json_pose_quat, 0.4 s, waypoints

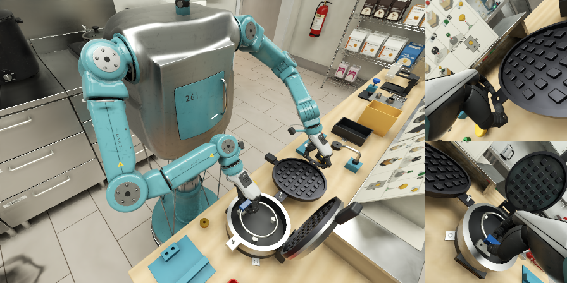R 387 -36 877, 2 0 -100, 100 -1 2, 12, tips 15 35 123, 20 62 125, 4 62 125. L 448 323 859, 2 0 -100, -100 1 -2, 14, tips 17 -27 107, 17 -67 108, 6 -45 63. Base. Camera 578 -393 1495, -53 52 -67, 68 73 4
{"right": {"position": [0.387, -0.036, 0.877], "rotation": [0.010, 0.711, 0.703, 0.008], "gripper": 0.012, "thumb": [0.015, 0.035, 0.123], "index": [0.020, 0.062, 0.125], "middle": [0.004, 0.062, 0.125]}, "left": {"position": [0.448, 0.323, 0.859], "rotation": [0.007, -0.703, 0.711, -0.006], "gripper": 0.014, "thumb": [0.017, -0.027, 0.107], "index": [0.017, -0.067, 0.108], "middle": [0.006, -0.045, 0.063]}, "base": [0.000, 0.000, 0.000]}

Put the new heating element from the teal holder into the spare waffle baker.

{"right": {"position": [0.385, -0.034, 0.872], "gripper": 0.000, "thumb": [0.018, 0.060, 0.113], "index": [0.020, 0.043, 0.118], "middle": [0.005, 0.053, 0.121]}, "left": {"position": [0.448, 0.323, 0.860], "rotation": [0.006, -0.704, 0.710, -0.006], "gripper": 0.000, "thumb": [0.019, -0.040, 0.100], "index": [0.019, -0.054, 0.102]}}
